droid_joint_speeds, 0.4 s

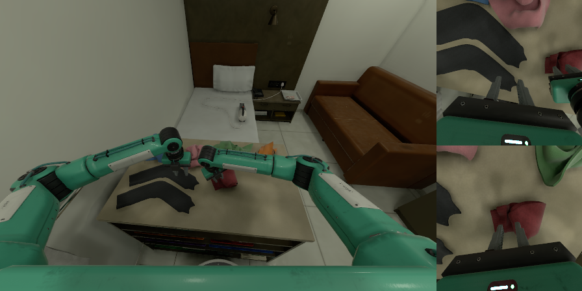R joints 62 12 -87 88 53 -97 50, 551 -1 857, 11 -22 -97, 43 -87 24, 26. L joints 60 41 -72 111 68 -95 66, 521 171 952, 0 0 -100, 0 -100 0, 36. Torso joints 723. Base. Head 0 45. Camera 137 2 1516, 70 0 -71, 0 -100 0

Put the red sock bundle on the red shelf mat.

[0.01, 0.19, 0.26, 0.15, 0.22, 0.01, 0.14, 0.56, -0.01, 0.00, 0.00, 0.00, -0.01, 0.01, 0.00, 0.68, 0.005, 0.000, 0.000, 0.000, 0.00, 0.00]
